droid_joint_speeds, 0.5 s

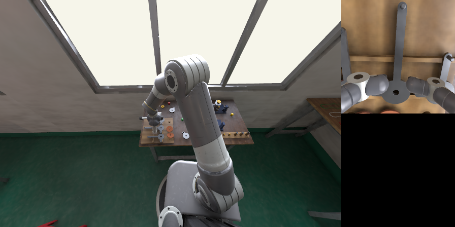R joints -32 38 11 112 -26 33 40, 453 324 803, 5 0 -100, 99 11 5, 22, tips 0 -25 157, 30 123 158, 0 20 159, -30 123 159. Torso joints 735. Base. Camera 13 164 1595, 59 6 -81, 10 -100 0

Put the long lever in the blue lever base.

[0.01, 0.09, 0.00, -0.03, -0.01, -0.05, -0.04, 0.84, 0.000, 0.000, 0.000, 0.000, 0.002, -0.002, 0.000, 0.000, 0.000, 0.000, 0.000, 0.000, 0.000, 0.000, 0.000, 0.000]
